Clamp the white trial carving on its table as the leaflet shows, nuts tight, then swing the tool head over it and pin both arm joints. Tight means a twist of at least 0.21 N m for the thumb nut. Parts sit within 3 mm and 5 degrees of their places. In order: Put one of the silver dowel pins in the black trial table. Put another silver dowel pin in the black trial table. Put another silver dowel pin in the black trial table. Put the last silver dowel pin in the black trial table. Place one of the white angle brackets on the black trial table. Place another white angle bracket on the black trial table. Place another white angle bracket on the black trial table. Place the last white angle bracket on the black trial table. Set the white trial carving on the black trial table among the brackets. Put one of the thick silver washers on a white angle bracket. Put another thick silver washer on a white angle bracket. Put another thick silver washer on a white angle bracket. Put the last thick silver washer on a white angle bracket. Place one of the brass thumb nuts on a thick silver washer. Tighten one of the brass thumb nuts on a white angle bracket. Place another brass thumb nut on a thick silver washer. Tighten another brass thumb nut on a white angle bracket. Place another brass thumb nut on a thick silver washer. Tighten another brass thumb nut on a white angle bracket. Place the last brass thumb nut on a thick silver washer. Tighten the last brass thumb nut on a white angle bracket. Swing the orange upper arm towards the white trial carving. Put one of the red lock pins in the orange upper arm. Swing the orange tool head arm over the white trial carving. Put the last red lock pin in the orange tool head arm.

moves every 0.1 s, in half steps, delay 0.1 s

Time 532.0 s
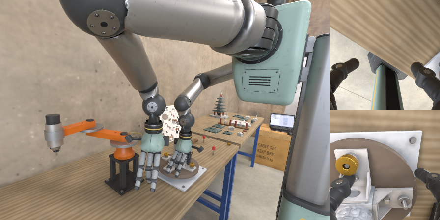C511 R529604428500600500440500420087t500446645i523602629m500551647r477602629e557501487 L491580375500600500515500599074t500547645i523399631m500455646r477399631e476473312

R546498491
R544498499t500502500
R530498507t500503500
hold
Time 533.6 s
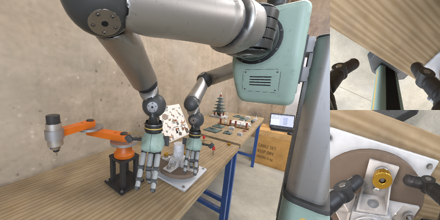C511 R538606433498600494478494403043t500466631i523602629m500527631r477602629e563498498 L491580375500600500515500599074t500547645i523399631m500455646r477399631e476473312

R502510501495474502500t500507496m500490499
R504508502496472500500t500505499m500489500
R502504501496474500500t500505500m500495500
R502502501497484501500t500505501m500495500
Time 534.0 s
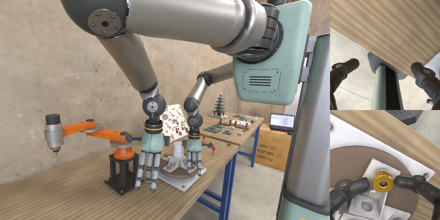C511 R538607433500600490495490401028t500472628i523602629m500517631r477602629e563498499 L491580375500600500515500599074t500547645i523399631m500455646r477399631e476473312

Rt500507501m500501500
Rt500509501
Rm500499500
R503500499t500504498i500498502m500489495r500498502
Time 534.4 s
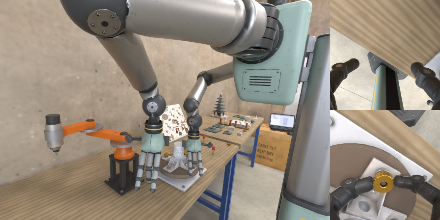C511 R538608434500600490497490401023t500479630i523602629m500519631r477602629e563497499 L491580375500600500515500599074t500547645i523399631m500455646r477399631e476473312

Rt500508494i500494505m500479488r500494505
Rt500512492m500473483
Rt500513492i500494505m500476484r500494505
R502498501500502500500t500515492i500494505m500475485r500494505
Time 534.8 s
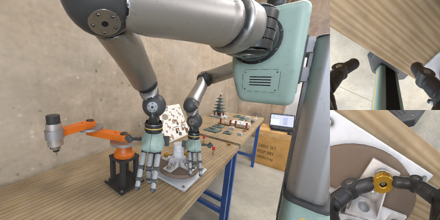C511 R538608433500600490497490401020t500478628i523597634m500515630r477597634e563498499 L491580375500600500515500599074t500547645i523399631m500455646r477399631e476473312

R502498501500508500500i500493505r500494505
R502500501500514500500i500493505r500493505
R502500501500522500500
R502500501500530500500i500494504m500476485
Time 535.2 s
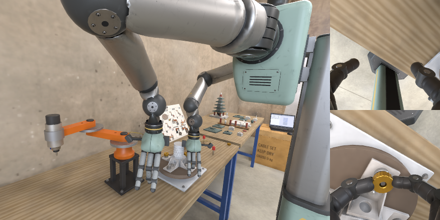C511 R538608433499599490485490402020t500478629i523589640m500515630r477589640e564499499 L492580375500600500515500599074t500547645i523399631m500455646r477399631e476473312

R503500499500534500500r500498501e505508503
R503500499500534500500t500514493m500477486r500497501
R503500499500532500500
R503500499500532500500r500496502
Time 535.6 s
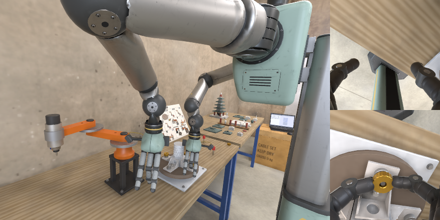C511 R538608433496599490461490408020t500478629i523585642m500516630r477586641e566501500 L491580375500600500515500599074t500547645i523399631m500455646r477399631e476473312

R503500499502532501500r500494503
R503500499502532501500
R504500500500524500500r500495502
R504500500500516500500r500496502
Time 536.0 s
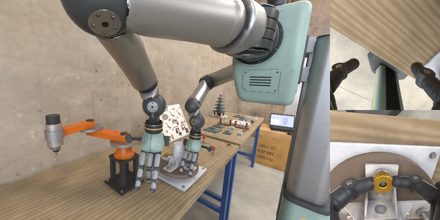C511 R538608433494599492444490418020t500478629i523585642m500516631r477580644e568503501 L491580375500600500515500599074t500547645i523399631m500455646r477399631e476473312

R504500500500512500500t500513493m500478486
R504500500500512500500
R504500500500512500500
R504500500500512500500
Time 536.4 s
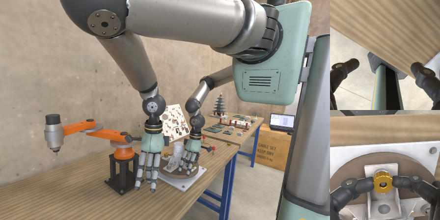C511 R538608433494599492437490423020t500478629i523585642m500516631r477578645e568504501 L491580375500600500515500599074t500547645i523399631m500455646r477399631e476473312

R503498499500496500500
hold
hold
hold
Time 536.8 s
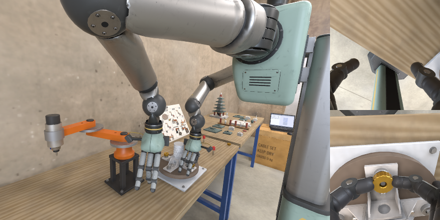C511 R538608433494599492440490421020t500478629i523585642m500516631r477578645e568504501 L491580375500600500515500599074t500547645i523399631m500455646r477399631e476473312

hold
R504498500500510500500
R504498500500518500500
R504500500500520500500
R504500500500520500500
